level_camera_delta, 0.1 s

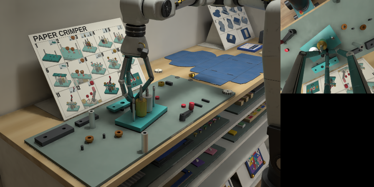R -29 404 887, -6 100 0, -98 -6 17, 9, tips 0 -11 199, 9 5 199, -11 6 198. Base. Camera 485, 0 40 92, 100 1 0

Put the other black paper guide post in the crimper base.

R501499501500500500491t500505498i491495496m510496496 B500500500
